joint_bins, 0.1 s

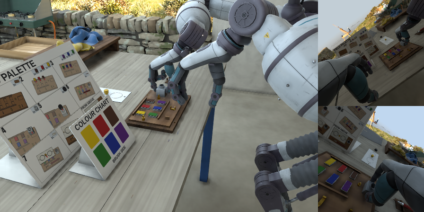R joints 134 20 -95 122 59 -94 106, 622 112 47, -1 0 -100, 100 -6 -1, 18, tips 21 31 153, 23 82 155, 9 56 79. L joints -24 69 96 142 94 -86 27, 421 443 192, -1 0 -100, -100 9 1, 59, tips 21 -18 153, 30 -98 155, 6 -98 155. Torso joints 272. Base. Camera 315 1128 540, 26 -84 -48, -95 -30 -1

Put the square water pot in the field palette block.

128 128 128 128 128 128 128 7 128 128 128 128 128 128 128 128 128 128 128 128 128 128 128 128 128 128 128 128 128 128 128 128 128 128 128 128 128 128
